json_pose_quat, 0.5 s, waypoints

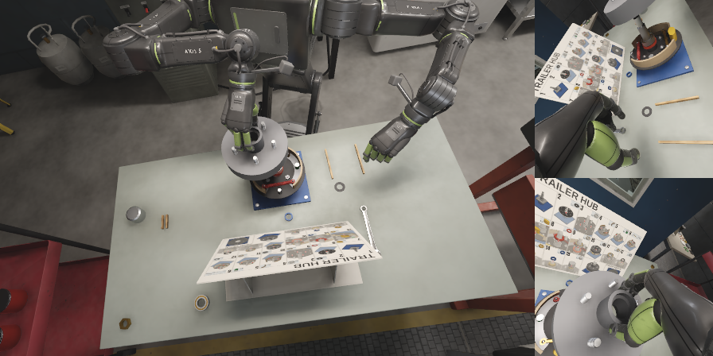R 418 66 1144, 0 2 -100, 100 -1 0, 48, tips 16 17 125, 27 80 125, 5 79 126, -10 43 56, -22 42 51. L 318 406 1014, 0 0 -100, -77 64 0, 35, tips 15 -12 124, 15 -81 125, 6 -43 74, -10 -41 66, -21 -39 60. Base. Camera 763 288 1761, -35 -21 -91, -29 95 -11
{"right": {"position": [0.418, 0.066, 1.144], "rotation": [0.006, -0.709, -0.705, -0.006], "gripper": 0.048, "thumb": [0.016, 0.017, 0.125], "index": [0.027, 0.080, 0.125], "middle": [0.005, 0.079, 0.126], "ring": [-0.010, 0.043, 0.056], "little": [-0.022, 0.042, 0.051]}, "left": {"position": [0.318, 0.406, 1.014], "rotation": [0.003, -0.423, 0.906, 0.001], "gripper": 0.035, "thumb": [0.015, -0.012, 0.124], "index": [0.015, -0.081, 0.125], "middle": [0.006, -0.043, 0.074], "ring": [-0.010, -0.041, 0.066], "little": [-0.021, -0.039, 0.060]}, "base": [0.000, 0.000, 0.000]}

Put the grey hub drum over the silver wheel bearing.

{"right": {"position": [0.407, 0.112, 1.149], "rotation": [0.005, -0.700, -0.714, -0.007], "gripper": 0.033, "thumb": [0.021, 0.069, 0.101], "index": [0.022, 0.050, 0.117], "middle": [0.005, 0.052, 0.115], "little": [-0.021, 0.042, 0.051]}, "left": {"rotation": [0.004, -0.423, 0.906, 0.001], "middle": [0.006, -0.043, 0.073], "ring": [-0.010, -0.040, 0.065]}}
